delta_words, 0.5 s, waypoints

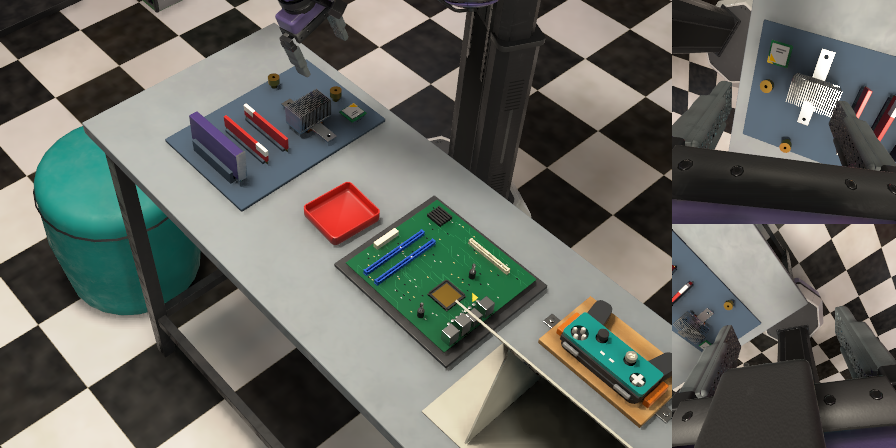R -258 992 1628, 0 100 0, -27 0 96, 94. L -29 1131 1375, 29 95 8, -67 26 -69, 94. Base. Camera 1325, 0 76 64, 100 0 0

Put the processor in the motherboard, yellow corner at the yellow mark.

R right 0 L right 54 down 23 away 22 tipaway 1 cw 6 tipleft 11 B500500500
